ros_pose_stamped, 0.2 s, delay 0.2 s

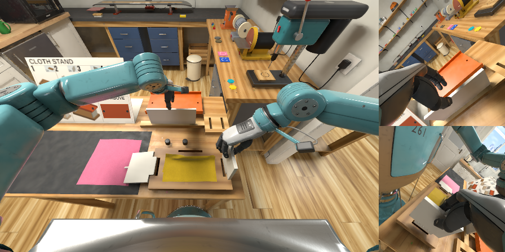R 317 -129 140, -8 0 -100, 1 100 0, 5, tips 14 35 124, 23 55 126, 6 56 125. L 533 82 155, 0 0 -100, -100 -1 0, 29, tips 15 -25 124, 24 -69 125, 6 -69 125. Base. Head 0 53. Camera 141 0 519, 60 0 -80, 0 -100 0
right_pose: {position: {x: 0.3169, y: -0.1288, z: 0.1404}, orientation: {x: -0.003, y: -0.999, z: 0.001, w: 0.039}}
right_gripper: {position: 0.0051}
right_thumb: {thumb_x: 0.0145, thumb_y: 0.0354, thumb_z: 0.1242}
right_index: {index_x: 0.0234, index_y: 0.0552, index_z: 0.1258}
right_middle: {middle_x: 0.0058, middle_y: 0.0558, middle_z: 0.1250}
left_pose: {position: {x: 0.5334, y: 0.0820, z: 0.1549}, orientation: {x: 0.709, y: -0.705, z: 0.000, w: 0.002}}
left_gripper: {position: 0.0291}
left_thumb: {thumb_x: 0.0153, thumb_y: -0.0248, thumb_z: 0.1242}
left_index: {index_x: 0.0239, index_y: -0.0688, index_z: 0.1253}
left_middle: {middle_x: 0.0064, middle_y: -0.0690, middle_z: 0.1254}
base: {forward: 0.0000, left: 0.0000, turn_left: 0.000}
head: {pan: 0.002, tilt: 0.926}

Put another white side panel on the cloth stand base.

right_pose: {position: {x: 0.3132, y: -0.1271, z: 0.1332}, orientation: {x: -0.002, y: -0.999, z: 0.001, w: 0.039}}
right_gripper: {position: 0.0000}
right_thumb: {thumb_x: 0.0170, thumb_y: 0.0499, thumb_z: 0.1197}
right_index: {index_x: 0.0223, index_y: 0.0483, index_z: 0.1236}
right_middle: {middle_x: 0.0055, middle_y: 0.0509, middle_z: 0.1229}
left_pose: {position: {x: 0.5333, y: 0.0820, z: 0.1549}, orientation: {x: 0.709, y: -0.705, z: 0.000, w: 0.002}}
left_gripper: {position: 0.0294}
left_thumb: {thumb_x: 0.0152, thumb_y: -0.0249, thumb_z: 0.1242}
left_index: {index_x: 0.0239, index_y: -0.0691, index_z: 0.1261}
left_middle: {middle_x: 0.0064, middle_y: -0.0689, middle_z: 0.1255}
base: {forward: -0.0001, left: 0.0000, turn_left: 0.000}
